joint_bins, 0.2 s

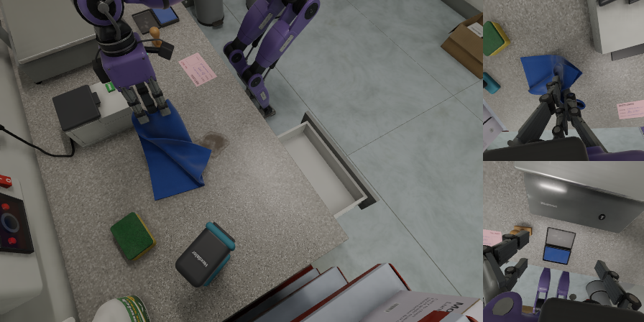R joints 118 43 -54 93 -85 111 -102, 562 30 1081, 0 0 -100, 0 -100 0, 128. L joints -33 142 43 51 121 -81 -9, 657 526 1047, 2 20 -98, -8 -98 -20, 1. Torso joints 380. Camera 649 935 1550, -20 -35 -91, -87 49 0

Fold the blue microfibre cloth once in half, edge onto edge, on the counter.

128 128 128 129 128 128 128 255 140 125 126 119 122 115 119 2 128
